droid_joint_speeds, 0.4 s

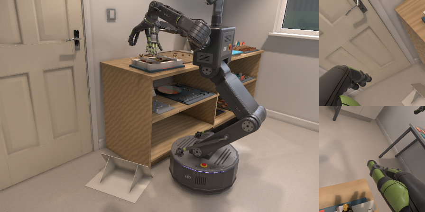R joints 91 8 -80 77 117 -77 -53, 414 101 945, 0 0 -100, -51 86 0, 28, tips 61 100 77, 25 137 104, 4 148 107, -17 141 102, -39 119 90. L joints 67 121 -38 126 110 -72 15, 283 432 1057, 0 0 -100, -100 0 0, 96, tips 15 12 123, 21 -106 124, 4 -106 125, -13 -107 122, -28 -104 102. Torso joints 324. Base. Camera -586 1580 1254, 50 -78 -37, -83 -55 3

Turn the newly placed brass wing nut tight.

[0.00, 0.00, 0.00, 0.00, 0.00, 0.00, 0.00, 1.00, -0.091, -0.117, 0.000, -0.011, -0.172, 0.028, 0.007, -0.217, -0.106, 0.019, -0.227, -0.100, 0.042, -0.204, -0.059, 0.00, 0.00, 0.00, 0.00, 0.00, 0.00, 0.00, 0.00, 0.000, 0.000, 0.000, 0.000, 0.000, 0.000, 0.000, 0.000, 0.000, 0.000, 0.000, 0.000, 0.000, 0.000, 0.000, 0.000, 0.000, 0.000, 0.000]
